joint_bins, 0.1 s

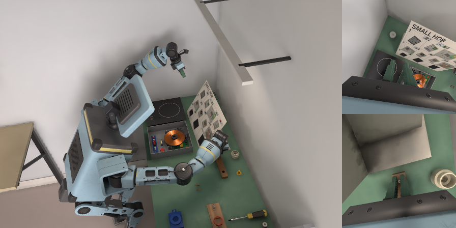R joints 117 23 -76 54 88 -86 -48, 689 -186 34, 5 23 -97, 98 -21 0, 9. L joints 152 26 -84 49 91 -104 25, 662 270 353, 29 -1 -96, 0 -100 1, 22. Torso joints 308. Base. Camera 122 -1174 1454, 21 70 -68, 93 -35 -8

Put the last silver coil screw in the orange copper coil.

128 128 128 128 128 128 128 13 128 128 128 128 128 128 128 51 128 128 128 128
